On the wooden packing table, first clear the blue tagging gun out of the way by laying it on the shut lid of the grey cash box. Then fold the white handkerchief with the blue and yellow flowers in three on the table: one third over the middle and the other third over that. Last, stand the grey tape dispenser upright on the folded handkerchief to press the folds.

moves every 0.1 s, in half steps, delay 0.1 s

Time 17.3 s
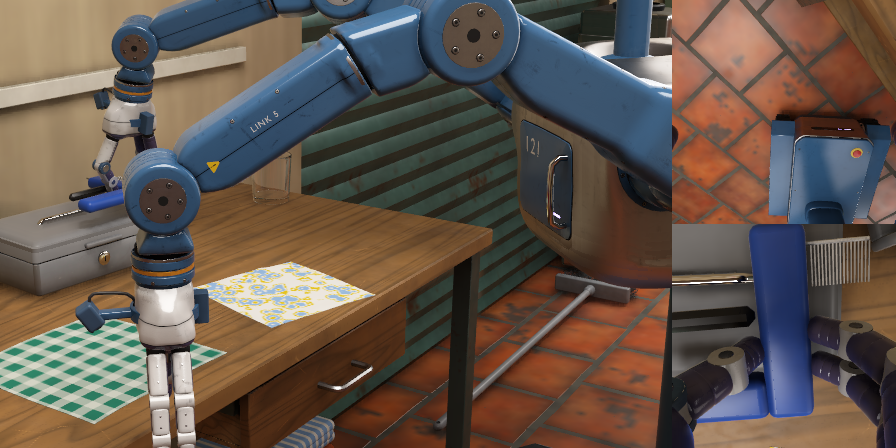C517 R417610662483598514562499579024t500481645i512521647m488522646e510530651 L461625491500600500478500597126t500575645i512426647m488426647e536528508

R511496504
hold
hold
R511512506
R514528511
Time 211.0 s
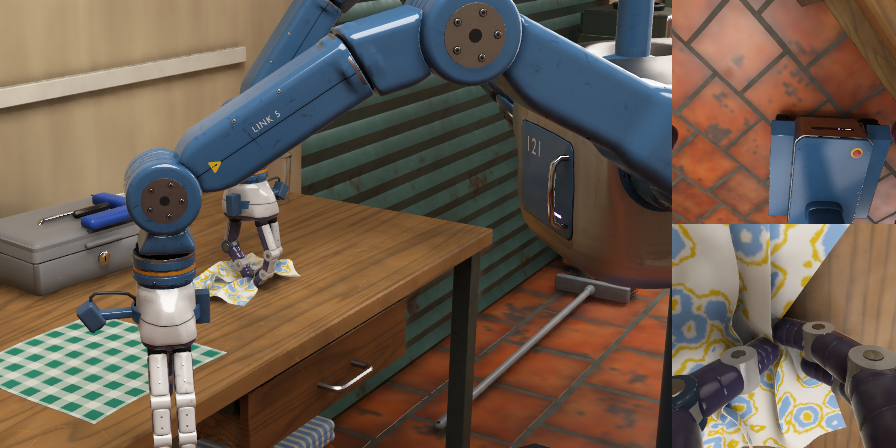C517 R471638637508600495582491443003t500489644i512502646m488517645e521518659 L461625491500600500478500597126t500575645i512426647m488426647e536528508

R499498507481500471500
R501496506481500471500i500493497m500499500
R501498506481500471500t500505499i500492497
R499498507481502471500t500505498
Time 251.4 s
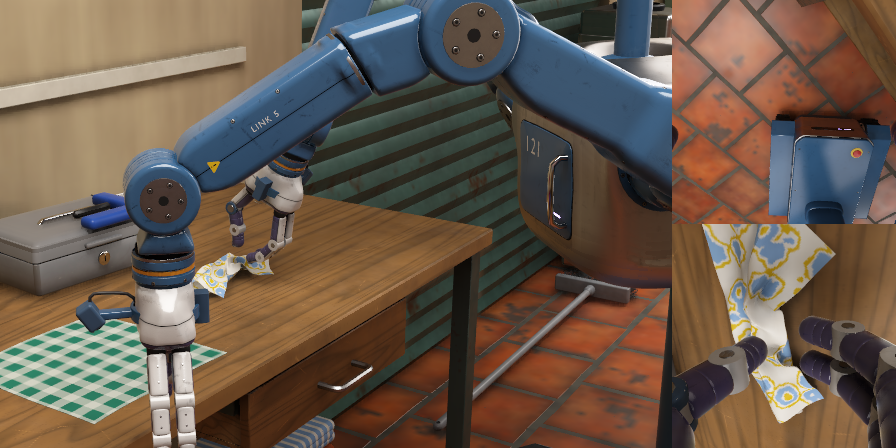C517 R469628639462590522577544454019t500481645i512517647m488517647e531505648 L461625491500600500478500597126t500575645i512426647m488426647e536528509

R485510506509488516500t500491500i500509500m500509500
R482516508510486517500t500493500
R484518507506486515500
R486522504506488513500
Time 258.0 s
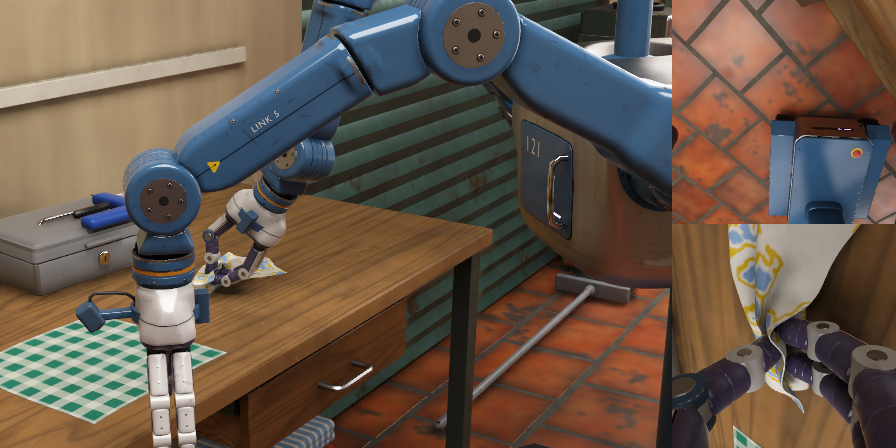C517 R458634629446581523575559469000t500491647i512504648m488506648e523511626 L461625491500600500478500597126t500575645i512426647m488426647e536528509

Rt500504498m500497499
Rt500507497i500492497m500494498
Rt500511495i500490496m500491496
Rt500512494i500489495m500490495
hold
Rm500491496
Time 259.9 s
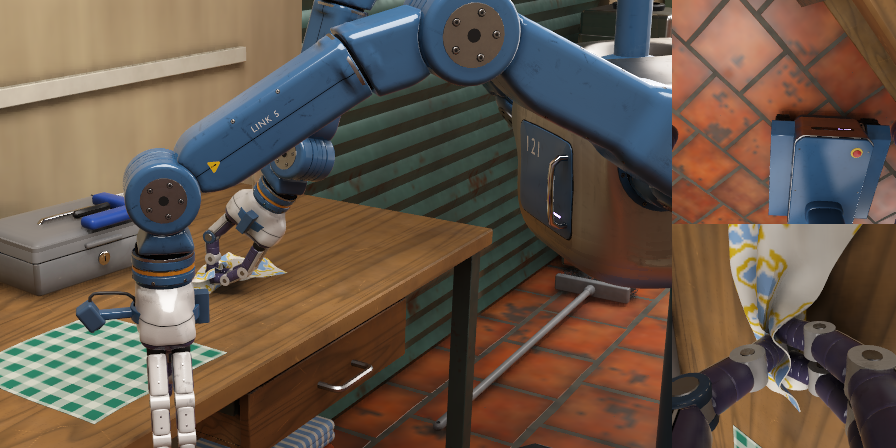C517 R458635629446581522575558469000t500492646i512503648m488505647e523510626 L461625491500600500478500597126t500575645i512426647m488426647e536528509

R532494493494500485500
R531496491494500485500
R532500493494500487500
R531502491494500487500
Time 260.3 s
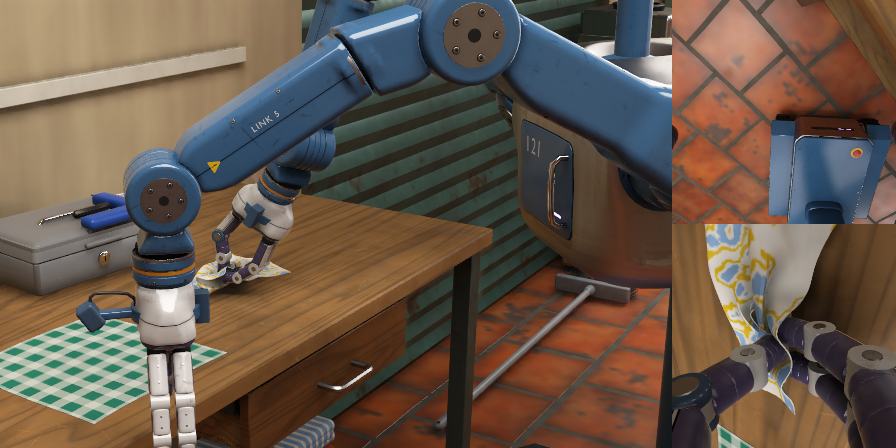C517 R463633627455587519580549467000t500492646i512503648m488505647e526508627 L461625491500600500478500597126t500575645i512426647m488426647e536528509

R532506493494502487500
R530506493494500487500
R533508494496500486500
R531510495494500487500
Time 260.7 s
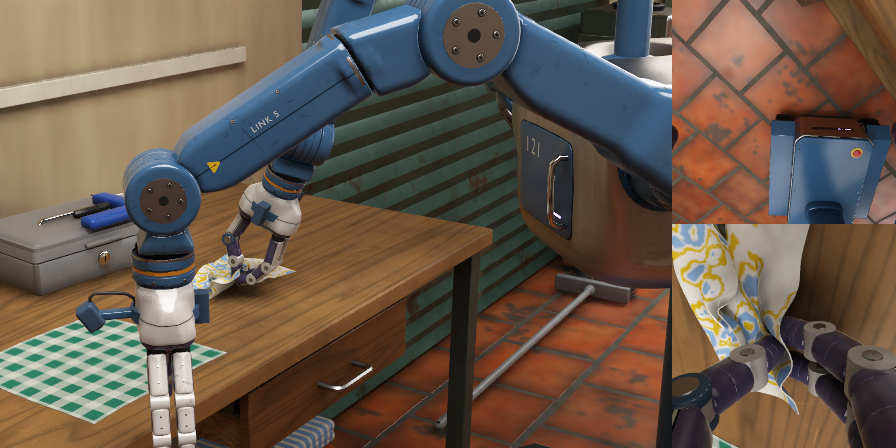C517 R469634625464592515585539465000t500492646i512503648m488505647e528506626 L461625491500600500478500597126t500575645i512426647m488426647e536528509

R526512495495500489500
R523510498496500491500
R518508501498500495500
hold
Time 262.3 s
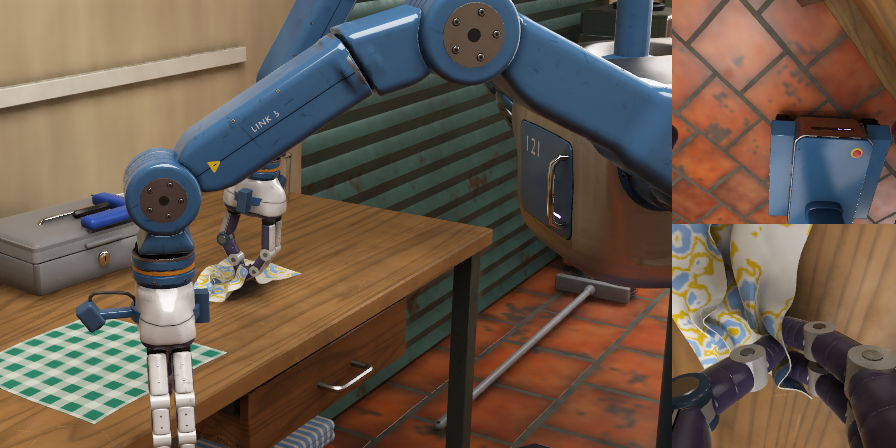C517 R469632624490599505592512464000t500492646i512503648m488505647e526508638 L461625491500600500478500597126t500575645i512426647m488426647e536528508

R485494511490498478500
R485494511490498478500
R485496511493496479500
R487500510493496479500
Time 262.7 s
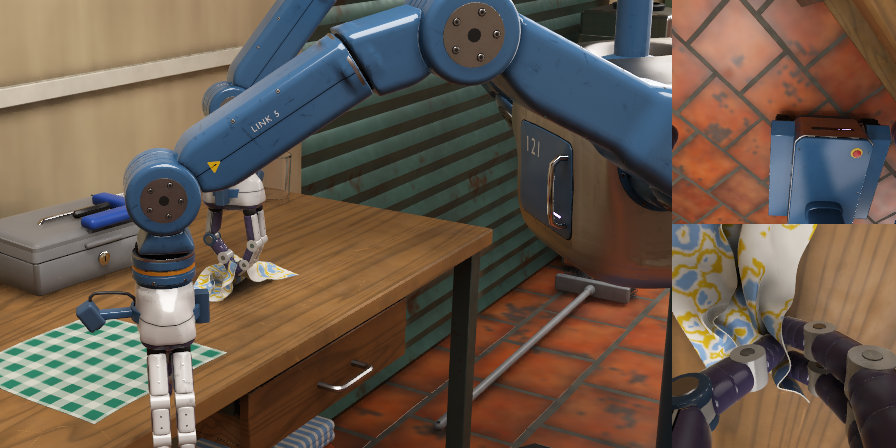C517 R465631626506600497594493465000t500492646i512503648m488505647e521513643 L461625491500600500478500597126t500575645i512426647m488426647e536528508

R487504510491498480500
R487506510491498480500
R487506510491498480500
R489508509493498479500
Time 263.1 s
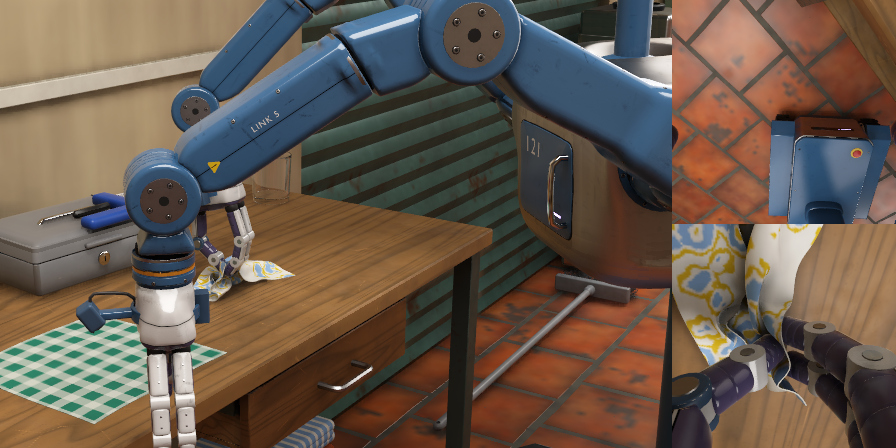C517 R462631627521597491592477469000t500492646i512503648m488505647e515521644 L461625491500600500478500597126t500575645i512426647m488426647e536528508

R491510509493500479500
R494510507492500482500
R496510506494500485500
hold
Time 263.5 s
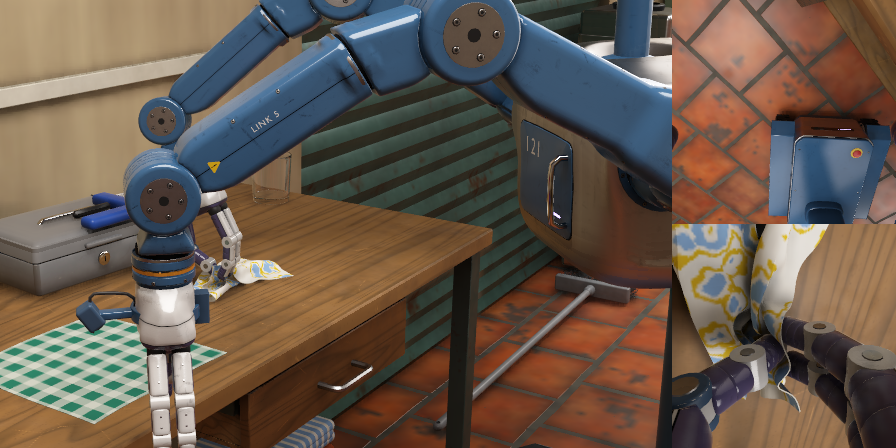C517 R459634628536592485588461471000t500492646i512503648m488504647e508531643 L461625491500600500478500597126t500575645i512426647m488426647e536528508

hold
hold
hold
hold
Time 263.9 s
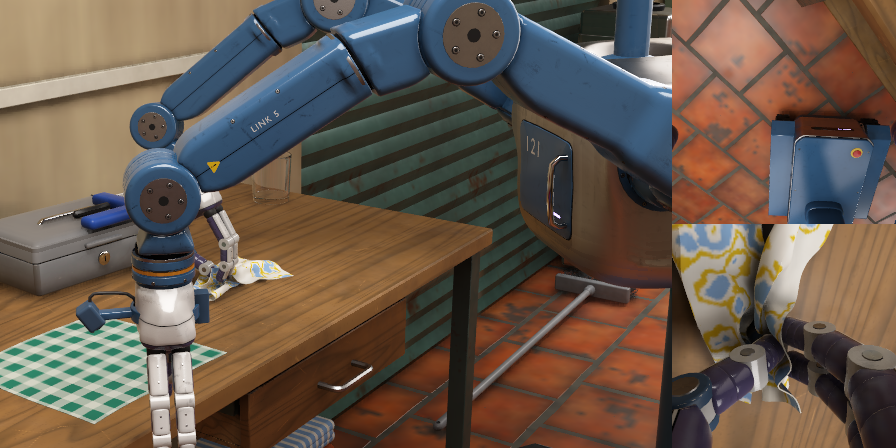C517 R459634628539591484586458472000t500492646i512503648m488504647e507534643 L461625491500600500478500597126t500575645i512426647m488426647e536528509

R503498503
hold
hold
R496494506500504496500
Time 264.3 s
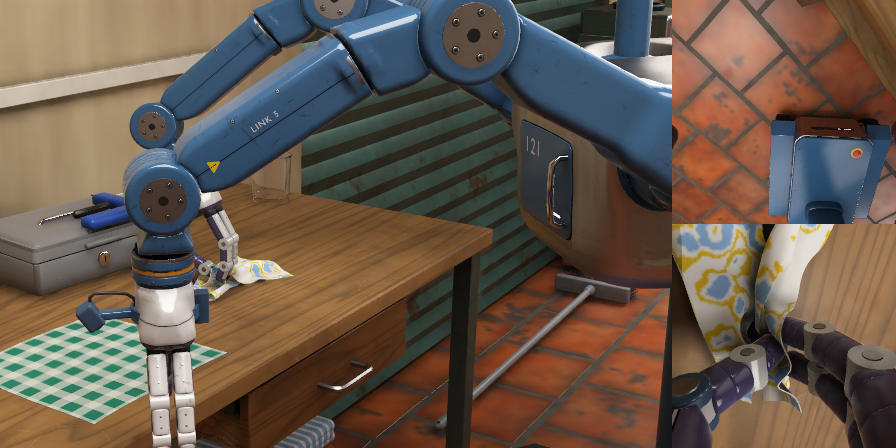C517 R459634628539591484586458472000t500492646i512503648m488504647e507534643 L461625491500600500478500597126t500575645i512426647m488426647e536528509

R489494509500506491500
R487496510500506489500
R487498510500506489500
R489498509499506492500
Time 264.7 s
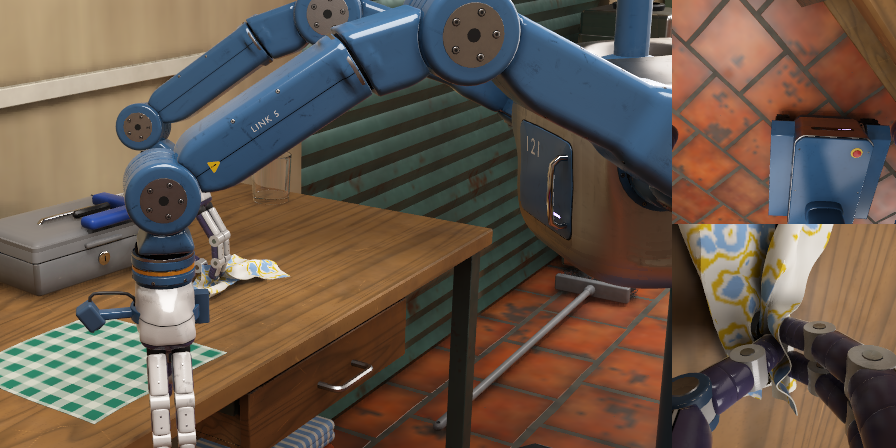C517 R455634630544588482582452469000t500492646i512503648m488504647e504539643 L461625491500600500478500597126t500575645i512426647m488426647e536528509

R492498508499506492500
hold
hold
hold
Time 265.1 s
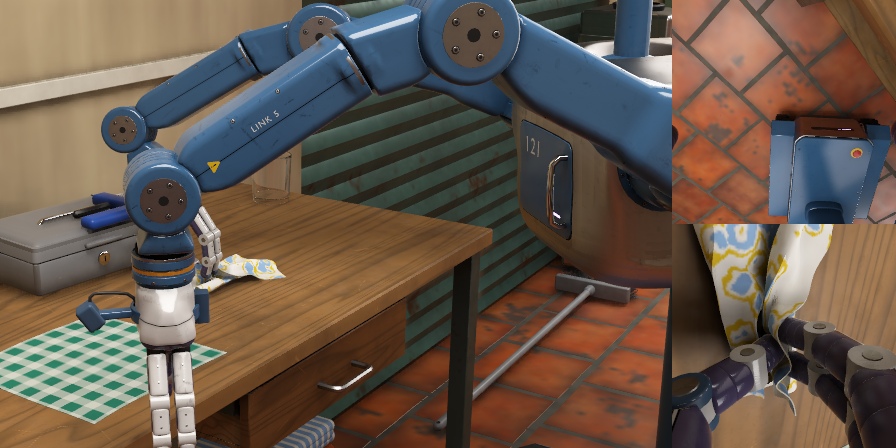C517 R453634631548586480579448467000t500492646i512503648m488504647e502547642 L461625491500600500478500597126t500575645i512426647m488426647e536528508

R515492500504500509500
R523488497509500520500
R526484495511502526500
R527484492511502526500
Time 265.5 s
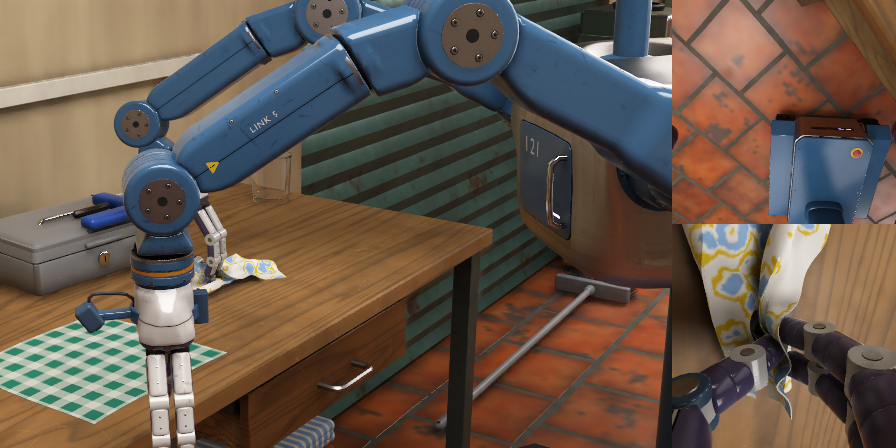C517 R455633630540590484583457466000t500492646i512503648m488504647e504539643 L461625491500600500478500597126t500575645i512426647m488426647e536528509

R527488492512500527500
R525490493512500527500
R525492493511500526500
R527496492509500526500
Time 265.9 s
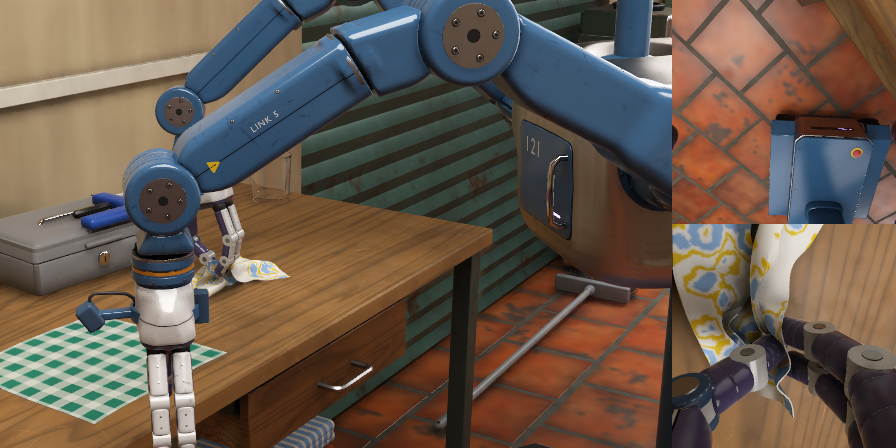C517 R459631628521597492590477462000t500492646i512503648m488505647e513523644 L461625491500600500478500597126t500575645i512426647m488426647e536528508

R529498492510500528500
R527498492511500526500
R529502492511500526500
R533506490511500526500
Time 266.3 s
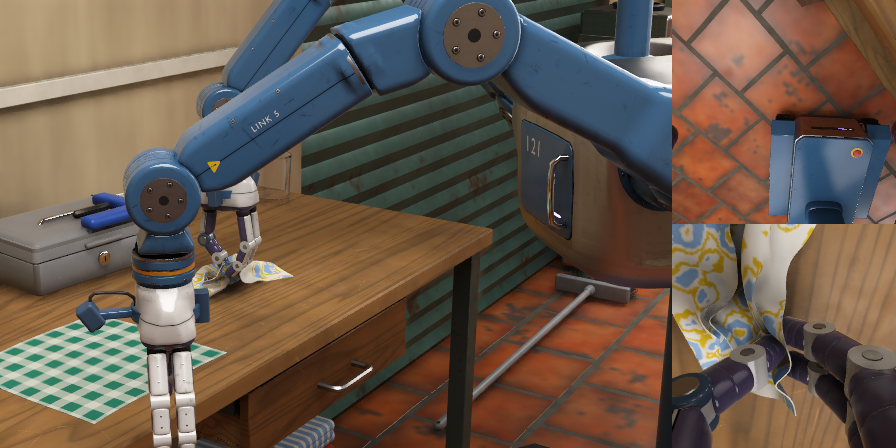C517 R464632625499600501592501462000t500492646i512503648m488505647e522512641 L461625491500600500478500597126t500575645i512426647m488426647e536528509

R534510492511500526500
R534512494511500524500
R531510495509500520500
R523508498506500515500
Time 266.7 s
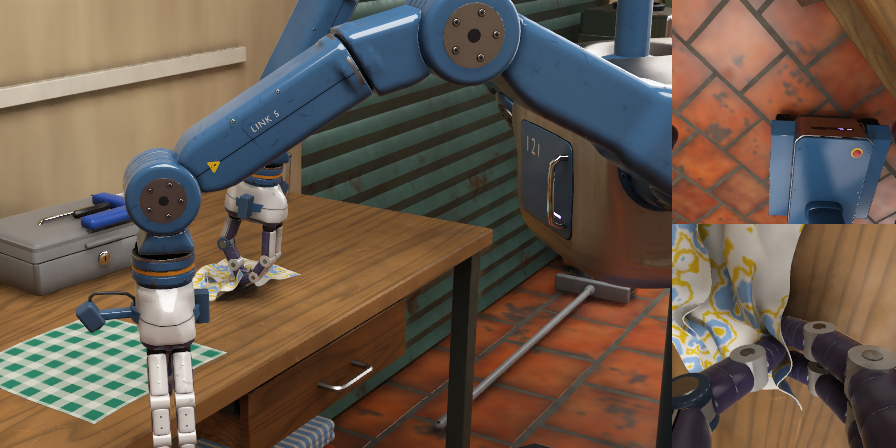C517 R470634623483598508591518463000t500492646i512503648m488505647e525508635 L461625491500600500478500597126t500575645i512426647m488426647e536528509

R514504502
R509502505
hold
hold
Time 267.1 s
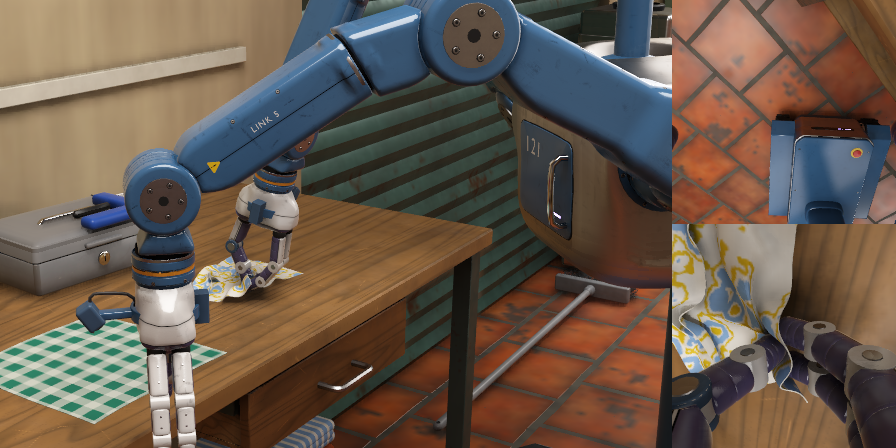C517 R471635623479597509590523463000t500492646i512503648m488505647e527507630 L461625491500600500478500597126t500575645i512426647m488426647e536528509

hold
hold
hold
hold
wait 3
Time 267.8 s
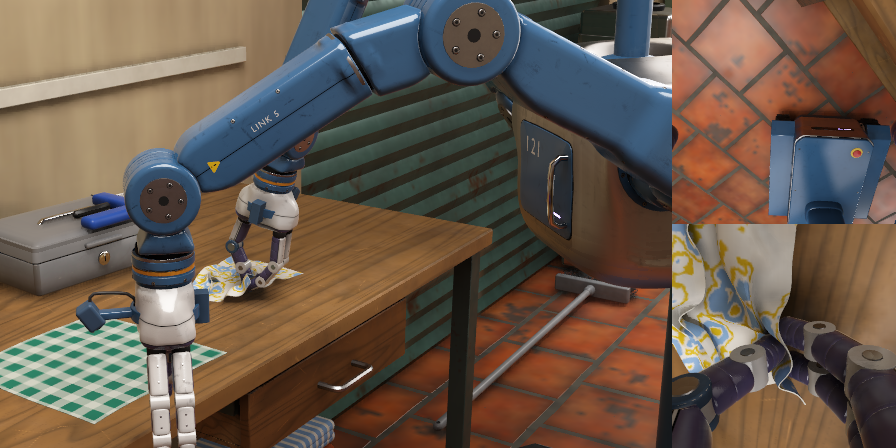C517 R471635623479597509590523463000t500492646i512503648m488505647e527507630 L461625491500600500478500597126t500575645i512426647m488426647e536528508

hold
hold
hold
hold
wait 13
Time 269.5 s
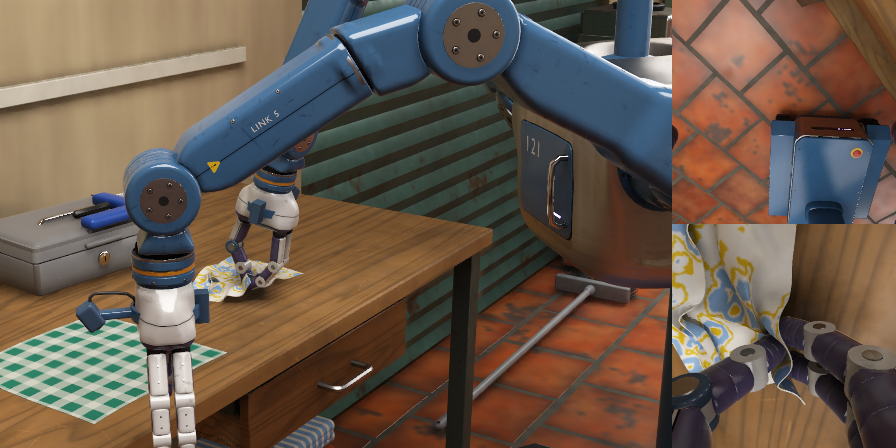C517 R471635623479597509590523463000t500492646i512503648m488505647e527507630 L461625491500600500478500597126t500575645i512426647m488426647e536528509

R495492509497500493500
R486484513493498484500
R482484514490496478500
R481488513491496474500
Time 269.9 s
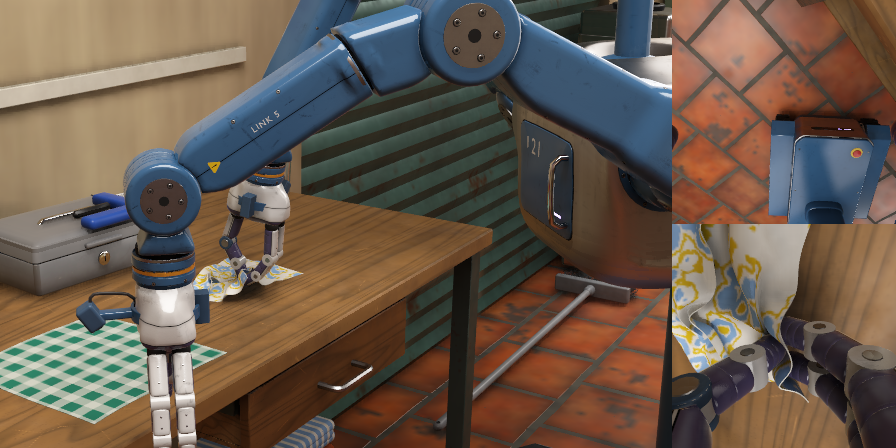C517 R469633624487599506592514463000t500492646i512503648m488505647e526507635 L461625491500600500478500597126t500575645i512426647m488426647e536528508

R483492510491496474500
R483492510491496474500
R483494512489496474500
R483498512489496476500
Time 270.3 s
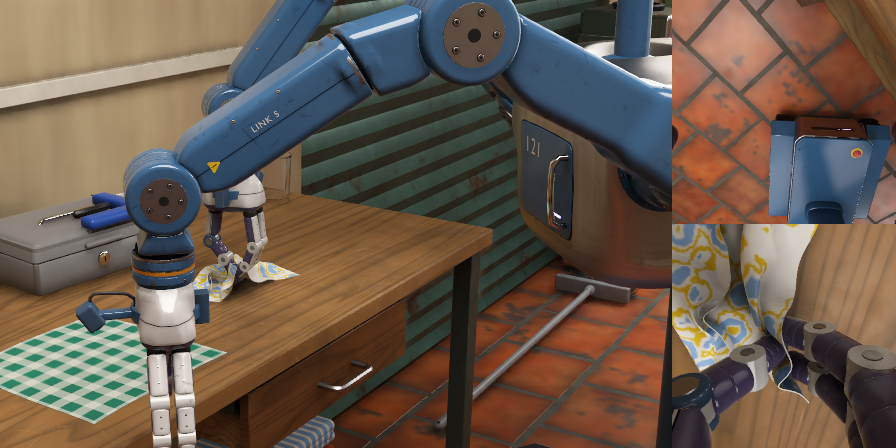C517 R465631625509600496594490467000t500492646i512503648m488505647e520514643 L461625491500600500478500597126t500575645i512426647m488426647e536528508

R485502511489496476500
R487504510489496476500
R487508510489496474500
R487512510491498475500
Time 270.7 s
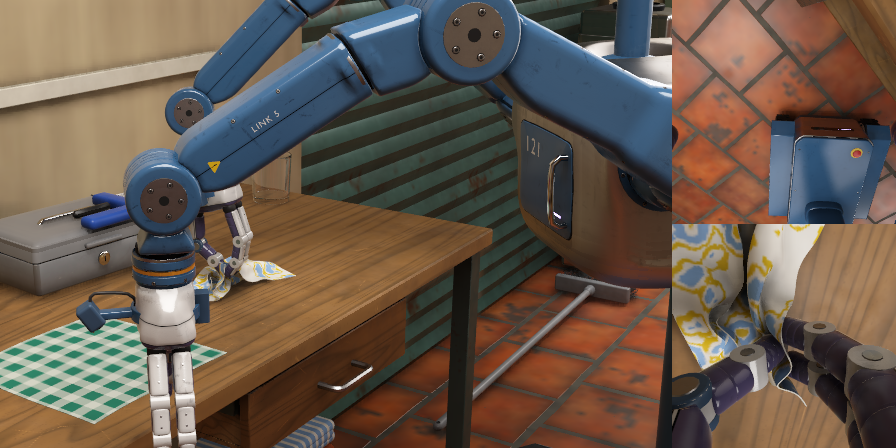C517 R462632627525596489592473471000t500492646i512503648m488505647e514521644 L461625491500600500478500597126t500575645i512426647m488426647e536528508

R491512509493500479500
R494510507493500484500
R500504504496500491500
hold
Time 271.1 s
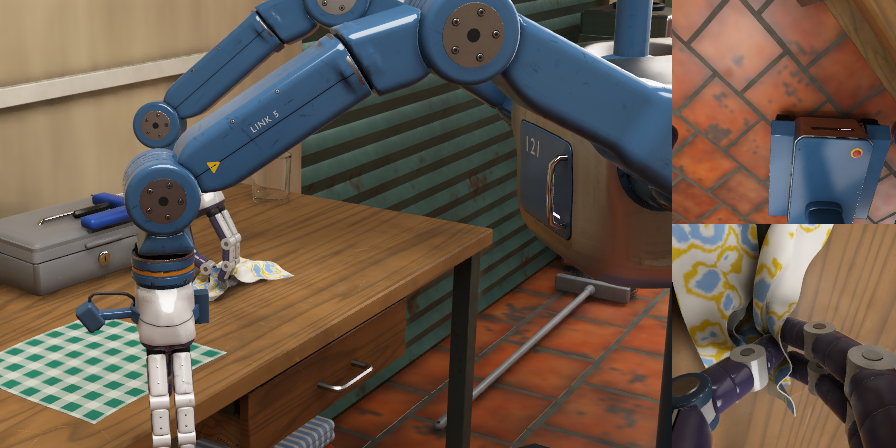C517 R459634628539590484587458474000t500492646i512503648m488504647e507534643 L461625491500600500478500597126t500575645i512426647m488426647e536528508

hold
hold
hold
hold
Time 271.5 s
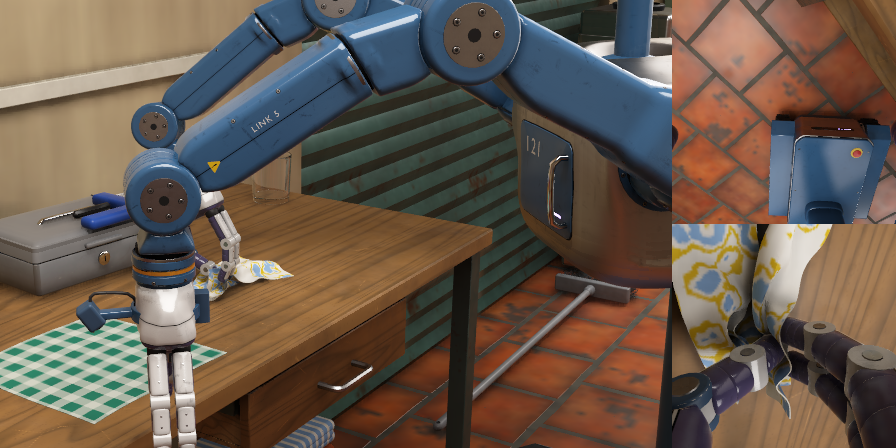C517 R459634628539591484587458474000t500492646i512503648m488504647e507533643 L461625491500600500478500597126t500575645i512426647m488426647e536528509

hold
hold
hold
hold
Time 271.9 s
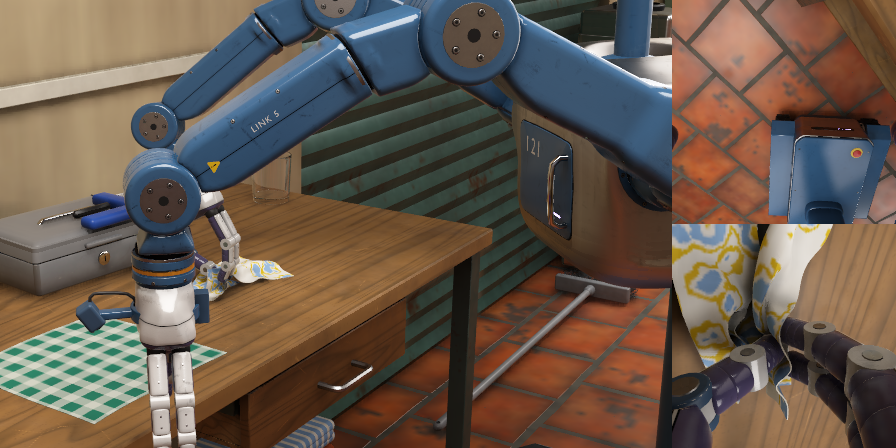C517 R459634628539591484587458474000t500492646i512503648m488504647e507533643 L461625491500600500478500597126t500575645i512426647m488426647e536528509

hold
hold
hold
hold
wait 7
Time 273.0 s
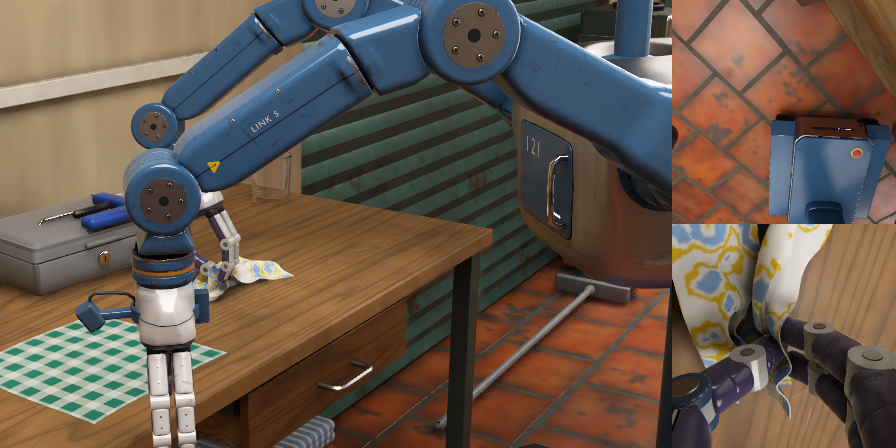C517 R459634628539591484587458474000t500492646i512503648m488504647e507533643 L461625491500600500478500597126t500575645i512426647m488426647e536528509

hold
hold
hold
hold
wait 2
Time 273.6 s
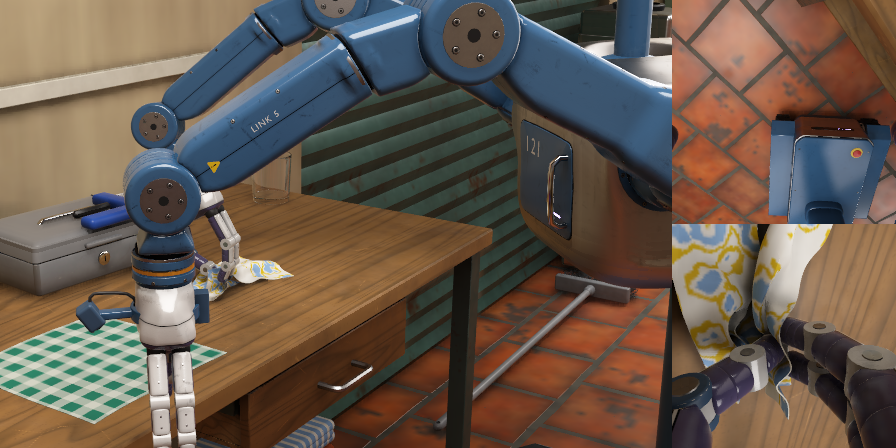C517 R459634628539591484587458474000t500492646i512503648m488504647e507533643 L461625491500600500478500597126t500575645i512426647m488426647e536528508

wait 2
R500498504506502504500t500508496i500494497m500495497
R495498504510502509500t500497498i500506499m500506499
R495494504510502513500t500486499i500518499m500516500
R495492504507502516500t500483500i500518499m500519500
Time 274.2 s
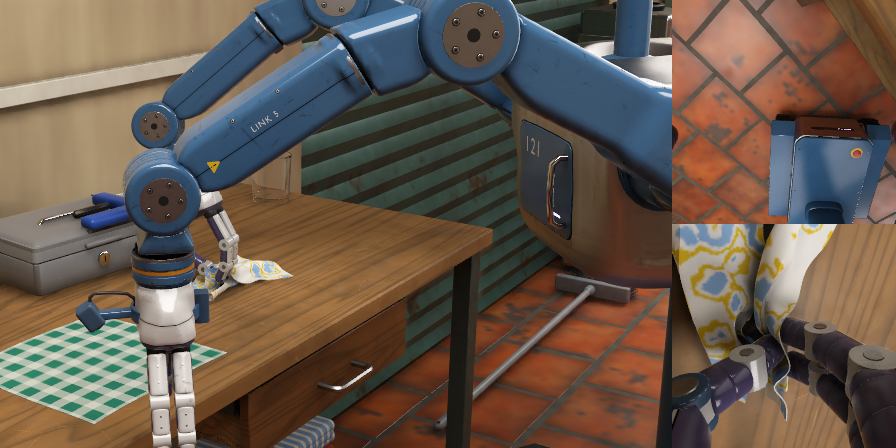C517 R458634628537592487588461472000t500492646i512504647m488505646e507533642 L461625491500600500478500597126t500575645i512426647m488426647e536528509

R494490507505500517500i500516500
R494492507505500515500
R492494508506500513500
R492496506506500513500
